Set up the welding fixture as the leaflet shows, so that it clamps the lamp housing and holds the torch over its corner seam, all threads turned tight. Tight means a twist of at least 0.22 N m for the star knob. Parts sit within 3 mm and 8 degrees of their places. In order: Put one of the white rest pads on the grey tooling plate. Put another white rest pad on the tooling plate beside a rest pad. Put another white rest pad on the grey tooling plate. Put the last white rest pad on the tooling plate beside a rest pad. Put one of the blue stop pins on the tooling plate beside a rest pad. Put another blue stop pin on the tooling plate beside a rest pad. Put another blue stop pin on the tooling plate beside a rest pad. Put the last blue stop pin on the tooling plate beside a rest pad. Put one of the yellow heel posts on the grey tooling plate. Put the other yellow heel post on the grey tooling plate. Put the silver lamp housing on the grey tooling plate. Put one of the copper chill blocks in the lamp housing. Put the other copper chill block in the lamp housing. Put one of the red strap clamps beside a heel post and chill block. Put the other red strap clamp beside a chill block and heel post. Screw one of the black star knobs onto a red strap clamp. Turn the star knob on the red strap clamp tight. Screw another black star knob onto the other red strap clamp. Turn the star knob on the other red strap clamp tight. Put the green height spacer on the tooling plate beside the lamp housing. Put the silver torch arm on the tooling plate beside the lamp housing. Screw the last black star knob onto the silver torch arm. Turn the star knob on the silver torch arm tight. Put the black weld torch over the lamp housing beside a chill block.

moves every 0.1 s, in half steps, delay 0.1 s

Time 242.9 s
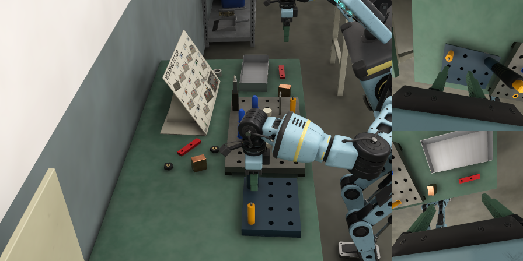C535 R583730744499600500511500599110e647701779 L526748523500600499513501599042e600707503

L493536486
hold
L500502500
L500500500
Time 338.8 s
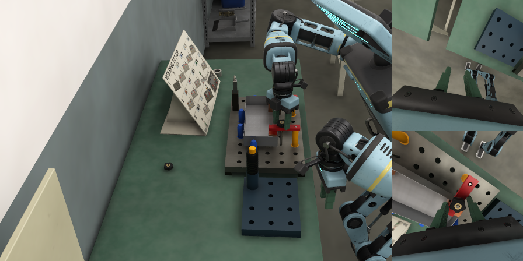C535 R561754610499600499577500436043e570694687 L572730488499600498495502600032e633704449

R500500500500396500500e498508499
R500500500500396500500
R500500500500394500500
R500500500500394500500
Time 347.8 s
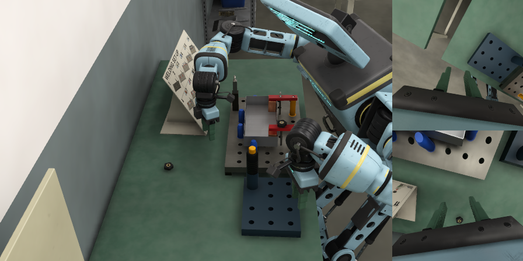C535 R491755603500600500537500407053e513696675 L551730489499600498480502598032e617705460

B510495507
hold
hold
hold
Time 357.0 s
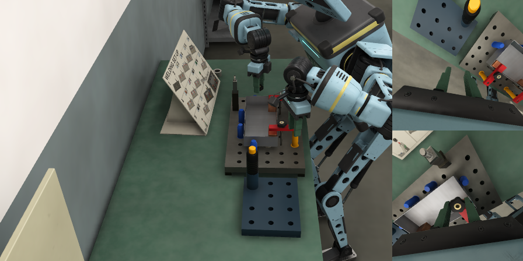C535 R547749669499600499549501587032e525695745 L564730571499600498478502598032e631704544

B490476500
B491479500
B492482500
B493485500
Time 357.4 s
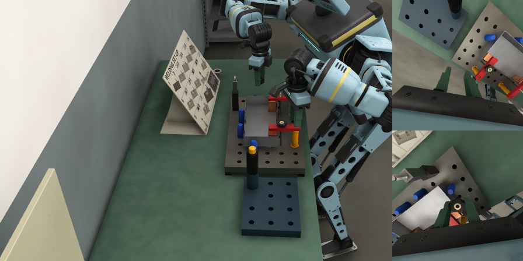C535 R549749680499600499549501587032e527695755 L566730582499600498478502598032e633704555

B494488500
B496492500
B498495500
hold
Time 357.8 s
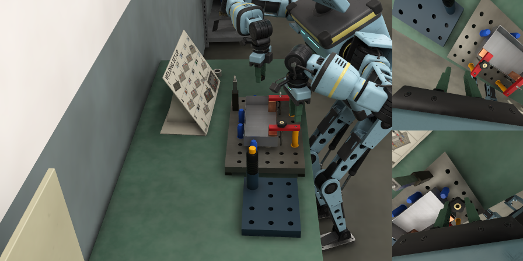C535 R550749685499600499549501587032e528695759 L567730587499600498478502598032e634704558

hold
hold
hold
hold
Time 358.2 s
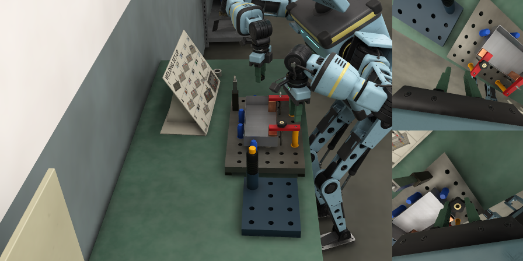C535 R550749685499600499549501587032e528695760 L567730587499600498478502598032e634704559

R506496492500488500500
R513492482500474500500
R521488468500458500500
R528486458500444500500
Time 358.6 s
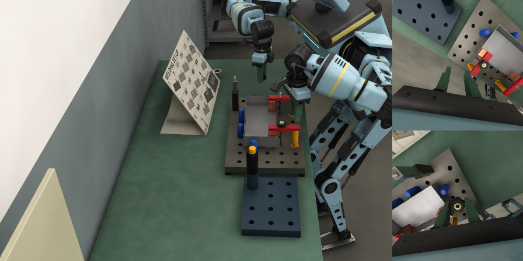C535 R552748681500600499532501595032e528695755 L567730588499600498478502598032e634704559

R533484451500436500500
R534484447500432500500
R534488447500430500500
R534490447500430500500e518498440
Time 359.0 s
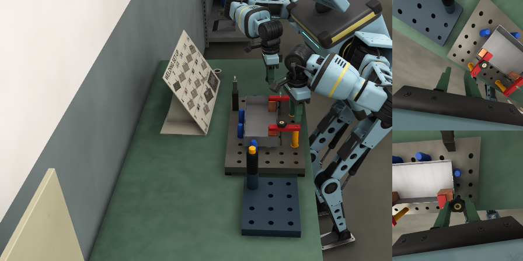C535 R560744670500600500481500598032e531695742 L567730588499600498478502598032e634704559

R534496449500432500500
R531502455499440502500
R520516470499458502500
R512524483500476500500
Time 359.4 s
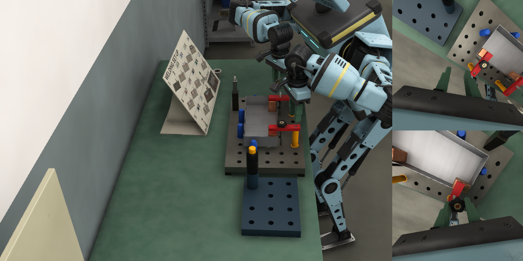C535 R566745661499600500441500581032e535697731 L567730587499600498478502598032e634704559

R505518494
R501506498498498499500
hold
R500500500500500500500
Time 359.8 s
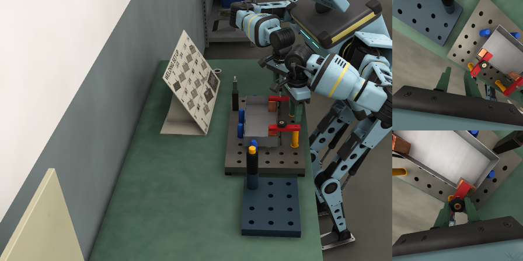C535 R567748660500600499437501578032e535698730 L567730588499600498478502598032e634704559

hold
R500502500
hold
R501506503
R502510501
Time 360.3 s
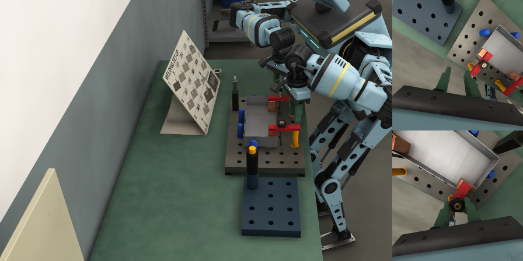C535 R567748660500600499437500578032e535699730 L567730588499600498478502598032e634704559

R500512500
R500512500
R500510500
R500510500
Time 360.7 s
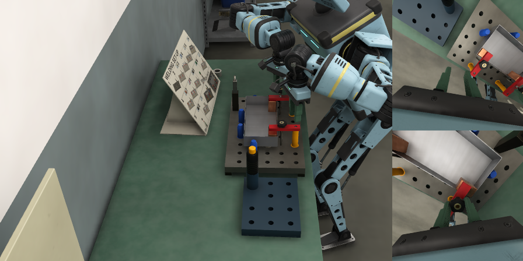C535 R567751660500600500437500578032e534700730 L567730588499600498478502598032e634704559

R500510500
R500510500
R500512500
R500510500
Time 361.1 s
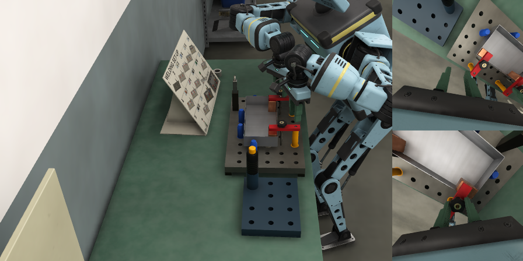C535 R567753660500600500437500578032e534701730 L567730588499600498478502598032e634704559

R500500500
hold
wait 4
R500500500500544500500
R501500498501590498500
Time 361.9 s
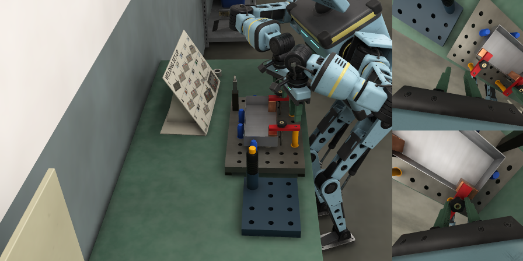C535 R567753660500600500448500586032e534701730 L567730588499600498478502598032e634704559

R501500498501608498500
R500500500500610500500
R500500500500610500500
R500500500500608500500e504478502
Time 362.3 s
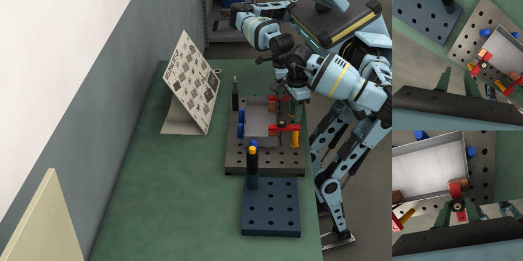C535 R567753660500600499528501596032e535699730 L567730588499600498478502598032e634704559

R500500500500608500500
R500500500501610498500
R500500500501610498500
R500500500501608498500
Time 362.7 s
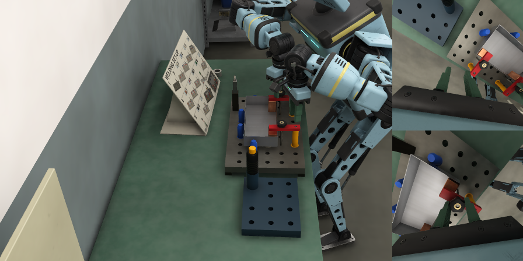C535 R567753660500600499590501544032e535694731 L567730588499600498478502598032e634704559

R500500500501608498500
R500500500501610498500e506478501
R500500500501610498500
R500500500501608498500
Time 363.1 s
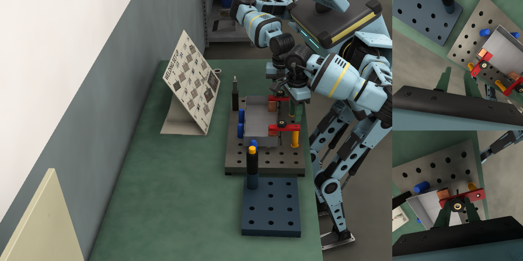C535 R567753660500600499593500463032e537690731 L567730588499600498478502598032e634705559

R500500500501610498500
R500500500500608500500
R500500500500608500500e513466499
R500500500500608500500
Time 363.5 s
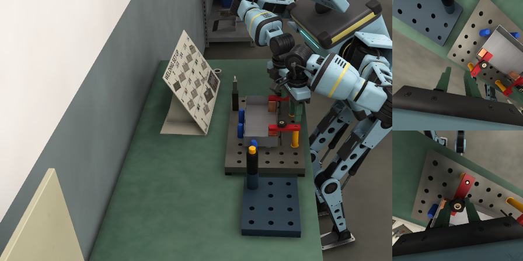C535 R567753660500600499535500406032e539684730 L567730588499600498478502598032e634705559

R500498500500608500500
R500498500500608500500
R500498500500608500500
R498498499500602500511
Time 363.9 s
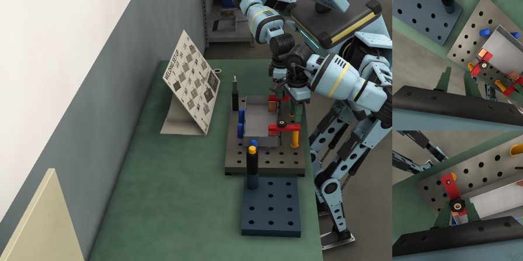C535 R567754660500600500455499411032e542678730 L567730588499600498478502598032e634705559

R498498499500564500500
hold
R500500500
hold
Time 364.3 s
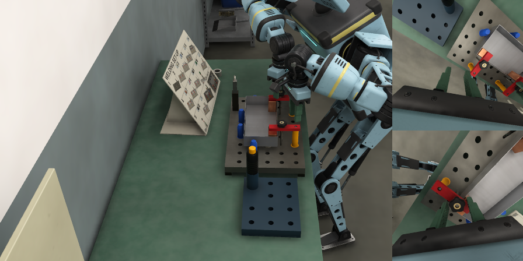C535 R567753660500600500432499427043e543675730 L567730588499600498478502598032e634705559

hold
R500502500500458500500
R500502500500414500500
R500500500500400500500
R500500500499400502500
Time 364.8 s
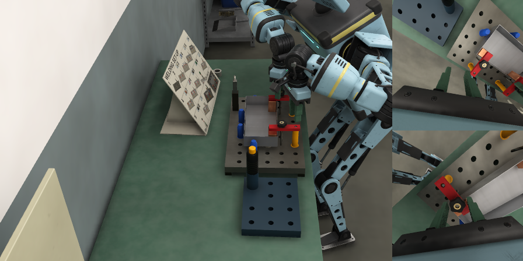C535 R567753660500600500467499406043e541680730 L567730588499600498478502598032e634705559

R500500500499398502500
R500500500500400500500
R500500500500400500500
R500500500500398500500
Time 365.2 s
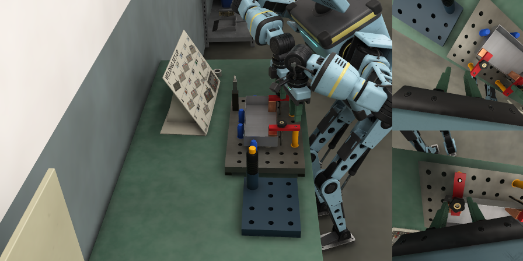C535 R567753660500600499542499409043e538686731 L567730588499600498478502598032e634705559

R502500501500398500500
R500502500499398502500e496514498
R500502500500398500500
R500500500500400500500
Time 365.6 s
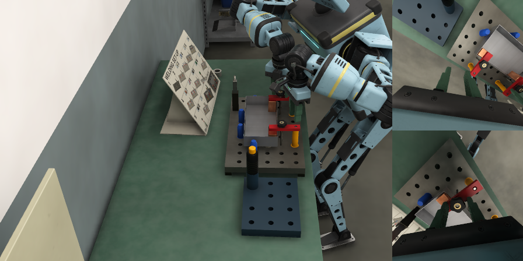C535 R567754660500600499594500465043e536690731 L567730588499600498478502598032e634705559

R500498500500400500500
R502500501500398500500
R502502501500398500500
R500500500500400500500
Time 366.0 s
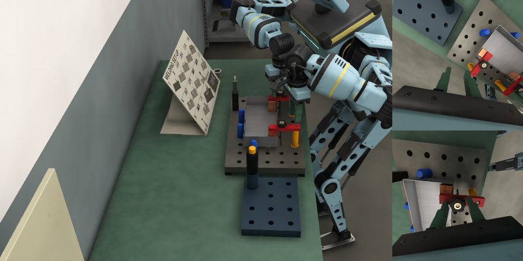C535 R567753660500600499595500531043e535694731 L567730588499600498478502598032e634705559

R500500500500398500500e498510499
R500500500500398500500
R501500498500400500500
R500500500500400500500
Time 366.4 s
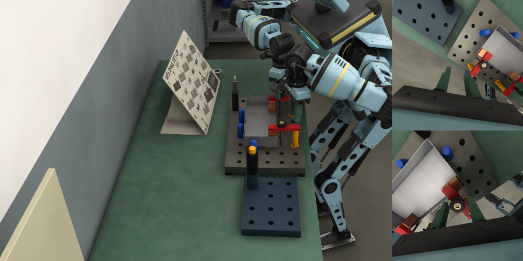C535 R567753660500600500538500593043e535698730 L567730588499600498478502598032e634705559

R500500500500398500500
R500500500500398500500
R500500500500400500500
R500500500500400500500e500504500
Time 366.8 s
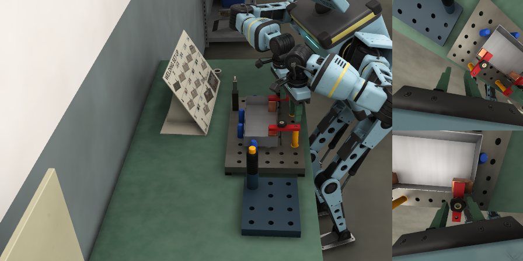C535 R567753660500600500462500592043e534702730 L567730588499600498478502598032e634705559

R500502500500400500500
R500502500500408500500
R500502500500442500500
hold
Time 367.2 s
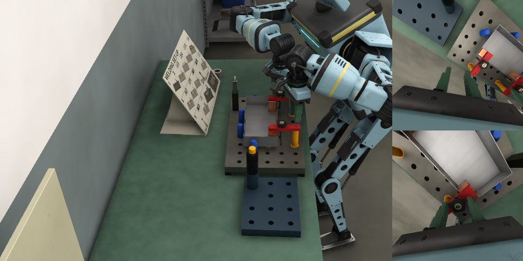C535 R567754660500600500411500546043e534703729 L567730588499600498478502598032e634704559

hold
R500500500500500500478
hold
hold
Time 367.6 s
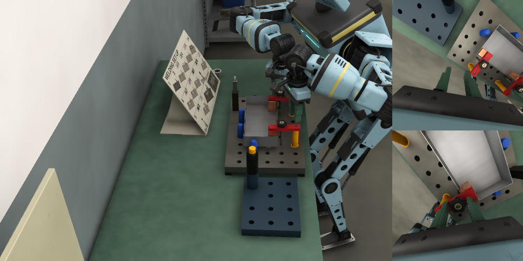C535 R567753660500600500409499542033e534703729 L567730588499600498478502598032e634704559

hold
hold
hold
R500500500500544500500
R500500500500586500500
